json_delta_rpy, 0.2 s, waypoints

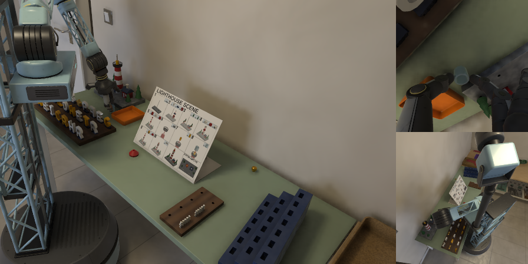R 313 395 39, 20 11 -97, 15 98 14, 34, tips 0 -30 176, 30 125 156, 0 27 178, -30 125 157. Base. Camera 331 -1312 951, 24 81 -54, 97 -24 8

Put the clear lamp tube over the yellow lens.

{"arm": {"position": {"x": 0.0, "y": 0.1, "z": 0.0}, "grip": 0.10, "thumb": {"thumb_x": 0.0, "thumb_y": 2.5, "thumb_z": -0.9}, "index": {"index_x": 0.0, "index_y": -0.7, "index_z": 0.3}, "middle": {"middle_x": 0.0, "middle_y": -4.2, "middle_z": 0.1}, "ring": {"ring_x": 0.0, "ring_y": -0.5, "ring_z": 0.1}}, "base": {"forward": 0.0, "left": 0.1, "turn_left": 0.0}}
